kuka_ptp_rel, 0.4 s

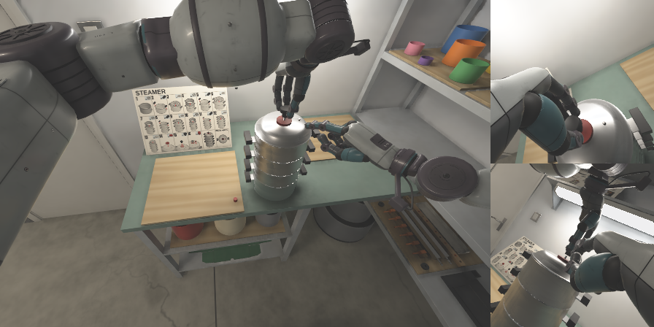R joints 73 96 -78 136 -57 -18 134, 565 -292 301, 61 36 -71, 61 36 71, 0, tips 44 96 117, 40 136 150, 7 50 81. L joints 114 7 -85 97 57 -100 95, 682 -205 369, -1 1 -100, -99 -17 1, 26, tips 22 -33 153, 34 -79 154, 9 -80 155. Torso joints 497. Base. Head -8 47. Camera 184 -12 683, 67 -9 -73, -14 -99 0

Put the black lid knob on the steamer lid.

R: PTP_REL {A1 0.05, A2 0.00, A3 -0.09, A4 -0.13, A5 -0.39, A6 0.05, A7 0.43}
L: PTP_REL {A1 -0.50, A2 -0.05, A3 -0.30, A4 0.03, A5 -0.49, A6 0.19, A7 0.18}
L: GRIP(11.0)
